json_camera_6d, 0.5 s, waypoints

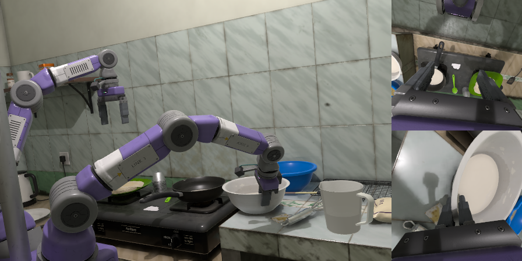R 227 231 1250, 3 80 60, -17 -59 79, 14. L -299 -36 1387, 11 99 12, -84 3 54, 94. Camera 459, -11 -99 -12
{"right": {"position": [0.227, 0.231, 1.250], "rotation": [-0.985, 0.126, -0.120, -0.172, -0.585, 0.792], "gripper": 0.014}, "left": {"position": [-0.299, -0.036, 1.387], "rotation": [-0.534, 0.157, -0.831, -0.839, 0.028, 0.544], "gripper": 0.094}}

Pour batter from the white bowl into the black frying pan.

{"right": {"position": [0.225, 0.200, 1.245], "rotation": [-0.985, 0.126, -0.119, -0.171, -0.581, 0.796], "gripper": 0.000}, "left": {"position": [-0.299, -0.036, 1.387], "rotation": [-0.533, 0.157, -0.831, -0.839, 0.028, 0.544], "gripper": 0.094}}
